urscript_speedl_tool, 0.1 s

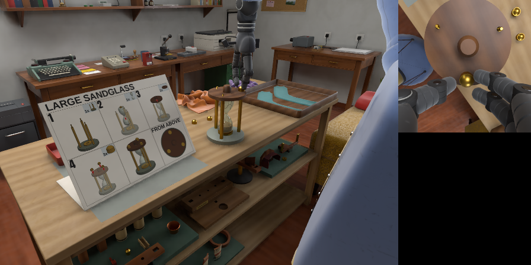R 160 266 974, 0 100 0, -13 0 99, 24, tips 0 -24 176, 15 23 178, -15 23 178. Base. Camera 493, 0 44 90, 100 1 0

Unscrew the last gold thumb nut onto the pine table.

speedl(in_tool([0.009, 0.001, -0.004, 0.05, 0.00, 1.73]), a=5)
rq_move(214)
set_thumb([0.000, 0.000, 0.000])
set_index([0.000, 0.000, 0.000])
set_middle([0.000, 0.000, 0.000])
set_base([0.000, 0.000, 0.00])
